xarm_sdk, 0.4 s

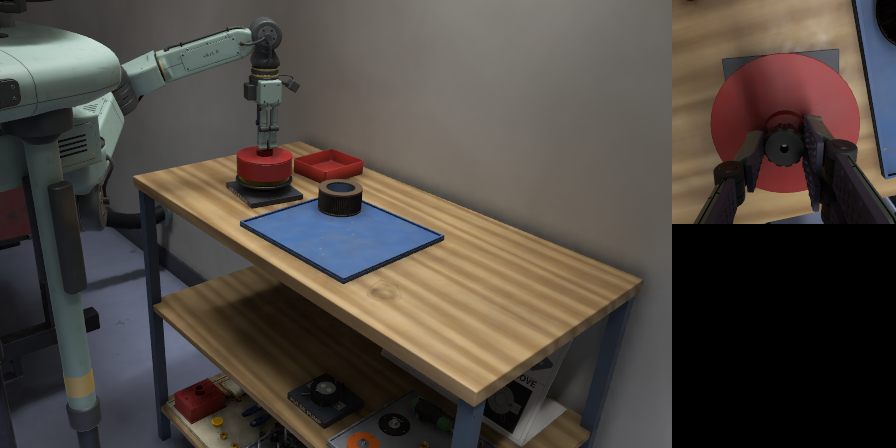R 768 3 143, 0 0 -100, -51 -86 0, 30. Base. Camera -409 -930 607, 78 47 -41, 54 -84 5
arm.set_servo_cartesian([768.2, 3.0, 142.5, -179.9, 0.1, -30.5])
arm.set_gripper_position(212)
base.move(0.0, 0.0, 0.0)

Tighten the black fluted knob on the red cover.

arm.set_servo_cartesian([768.2, 3.0, 142.5, -179.9, 0.1, -15.2])
arm.set_gripper_position(321)
